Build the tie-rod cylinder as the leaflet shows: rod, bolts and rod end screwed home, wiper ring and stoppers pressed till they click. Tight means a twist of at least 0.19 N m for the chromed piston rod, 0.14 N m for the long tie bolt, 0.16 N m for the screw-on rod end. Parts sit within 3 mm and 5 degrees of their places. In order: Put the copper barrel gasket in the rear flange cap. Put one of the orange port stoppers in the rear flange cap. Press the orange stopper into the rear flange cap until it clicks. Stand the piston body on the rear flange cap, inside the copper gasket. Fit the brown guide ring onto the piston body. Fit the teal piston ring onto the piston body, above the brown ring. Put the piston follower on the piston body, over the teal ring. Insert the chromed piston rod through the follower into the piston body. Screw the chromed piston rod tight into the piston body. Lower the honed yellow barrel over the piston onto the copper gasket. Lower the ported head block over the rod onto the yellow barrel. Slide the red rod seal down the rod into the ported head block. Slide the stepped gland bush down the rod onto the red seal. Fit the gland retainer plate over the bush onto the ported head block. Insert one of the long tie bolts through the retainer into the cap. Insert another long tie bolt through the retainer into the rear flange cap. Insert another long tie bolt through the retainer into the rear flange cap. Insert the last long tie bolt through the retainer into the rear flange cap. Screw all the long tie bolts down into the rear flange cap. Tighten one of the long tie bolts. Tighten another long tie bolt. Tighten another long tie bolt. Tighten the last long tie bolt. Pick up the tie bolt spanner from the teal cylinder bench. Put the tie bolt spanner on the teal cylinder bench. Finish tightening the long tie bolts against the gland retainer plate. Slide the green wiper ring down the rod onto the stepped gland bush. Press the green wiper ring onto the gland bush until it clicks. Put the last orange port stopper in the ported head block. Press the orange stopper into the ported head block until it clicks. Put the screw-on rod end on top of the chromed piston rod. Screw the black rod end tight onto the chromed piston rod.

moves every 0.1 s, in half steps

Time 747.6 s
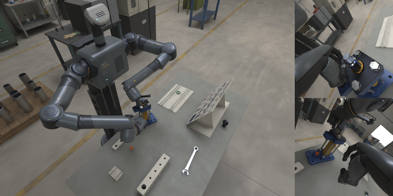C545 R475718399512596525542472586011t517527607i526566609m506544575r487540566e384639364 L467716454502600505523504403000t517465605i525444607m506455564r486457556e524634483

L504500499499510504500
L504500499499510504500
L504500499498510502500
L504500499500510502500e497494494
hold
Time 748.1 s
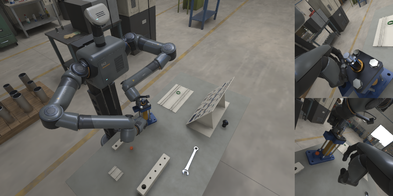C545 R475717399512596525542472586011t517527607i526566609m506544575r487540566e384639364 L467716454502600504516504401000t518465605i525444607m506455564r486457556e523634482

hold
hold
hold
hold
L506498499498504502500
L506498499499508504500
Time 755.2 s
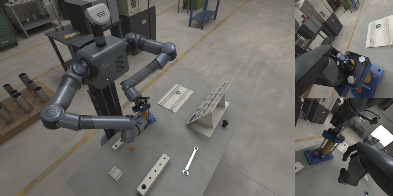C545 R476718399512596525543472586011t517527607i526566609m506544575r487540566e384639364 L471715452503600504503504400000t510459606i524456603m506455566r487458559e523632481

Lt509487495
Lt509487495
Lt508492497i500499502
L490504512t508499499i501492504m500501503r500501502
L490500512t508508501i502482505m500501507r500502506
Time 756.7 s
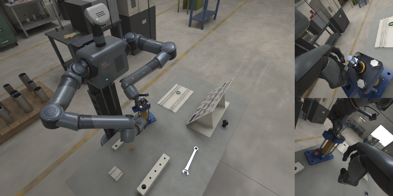C545 R475718399512596525542472586011t517527607i526566609m506544575r487540566e384639364 L465712454500600505515505401011t517473608i526434609m506457574r487460567e523632482

hold
hold
L500500500
L500500498
hold
hold
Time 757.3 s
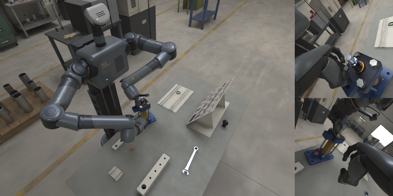C545 R475718399512596525542472586011t517527607i526566609m506544575r487540566e384639364 L465712454500600505515505401011t517473608i526434609m506457574r487460567e523632482

hold
B500500501
R502500498 L500500502 B499500502
R503500495 L502500502500498500500 B498500504
R503500493 L503500504 B496500505
R504500491500502500500 B494500506
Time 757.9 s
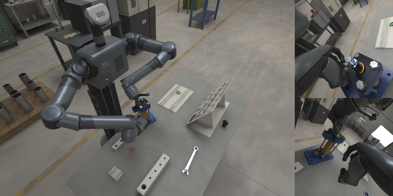C545 R476718399512596525542472586011t517527607i526566609m506544575r487540566e385639364 L466712454500600506517505402011t517473608i526434609m506457574r487460567e523632484

R504498489 L501500504 B493500507
R504498487500502500500 L499500504500498500500 B492500509
R505500485500502500500 L501500504 B491500510
R504502481500504500500 B490500511
R504500479500504500500 B489500512
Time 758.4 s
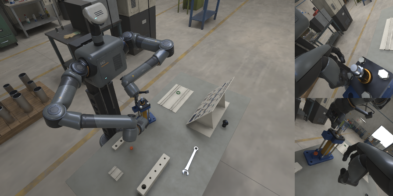C545 R477718400512596526541472587011t517527607i526566609m506544575r487540566e386640366 L464712460500600505521505402011t517473608i526434609m506457574r487460567e520632492

R503500475500504500500 L500500502 B488500513
R503500475500504500500 L501500504500498500500 B487500514
R505500473500506500500 B486500515
R505500473500506500500 L501500504 B486500516
R504500471498506500500 B485500516
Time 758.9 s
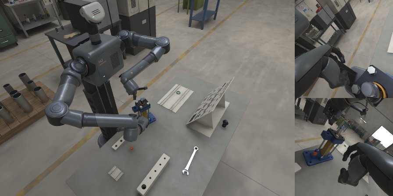C545 R478718401511596526540472587011t517527607i526566609m506544575r487540566e387641370 L460712468499600505527505404011t517473608i526434609m506457574r487460567e515632503

R506500466498506500500 B484500517
R503500465500506500500 L500500502 B484500518
R502500467500506500500e502496500 L500500502500498500500 B484500518
R506498466500506500500 B483500518
R505498464500508500500 B483500518
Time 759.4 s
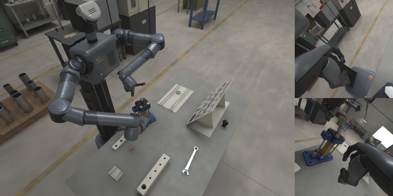C545 R479717402511596526539472588011t517527607i526566609m506544575r487540566e389640374 L454712477499600505534505406011t517473608i526434609m506457574r487460567e507632516

R503502465500508500500 B483500519
R501500463500506500500 B484500519
R503500463500506500500 L500498500 B484500519
R503500465500508500500 B484500518
R501500465500508500500 L500500500 B484500517
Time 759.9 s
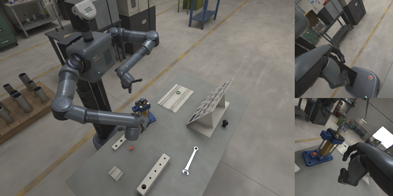C545 R479718403511596526539472587011t517527607i526566609m506544575r487540566e389641378 L448712486499600505541505409011t517473608i526434609m506457574r487460567e498632528

R499500465500506500500 B484500517
R499500465498506500500 B485500517
R500500467498506500500 B486500516
R500500469500506500500e502494500 L500500498500502500500 B487500514
R500502469500508500500 B487500514
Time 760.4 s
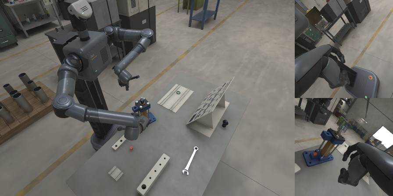C545 R478718403511596526539472588011t517527607i526566609m506544575r487540566e389641382 L442712493498600505546505411011t517473608i526434609m506457574r487460567e489632538

R499500472500506500500 L500500498 B488500513
R497500474500506500500 L500500498 B489500512
R497498476 L500500498 B491500510
R497500476500504500500 L500500498500502500500 B492500509
R498502480500504500500 L499500496 B493500508
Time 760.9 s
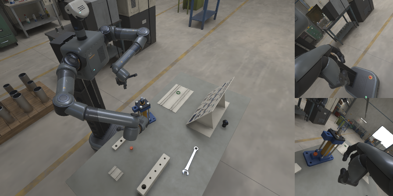C545 R478717402511596525540472587011t517527607i526566609m506544575r487540566e389641384 L438712497498600505549505413011t517473608i526434609m506457574r487460567e482632544

R497500484500504500500 L499500496 B494500507
R495500487500504500500 B495500505
R496500489 L500500498500502500500 B496500503
R496500491500502500500 L499500496 B497500502
R495500493500502500500 L499500496
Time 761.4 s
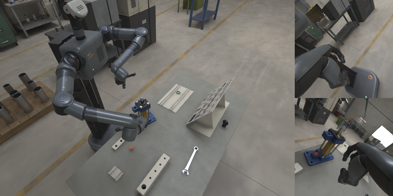C545 R476718401512596525541472587011t517527607i526566609m506544575r487540566e388641385 L435712498498600505549505413011t517473608i526434609m506457574r487460567e479632545

R495500495 L499500496
R497500496 L500500498500502500500
hold
hold
hold
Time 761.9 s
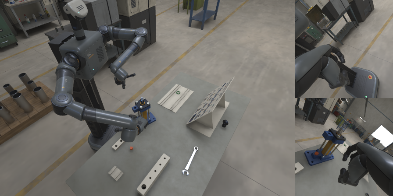C545 R476718400512596525541472587011t517527607i526566609m506544575r487540566e387641385 L435712498498600505549505413011t517473608i526434609m506457574r487460567e479633545

Le501512506
Le500536512
Le500552518
Le498556521
Le493560518
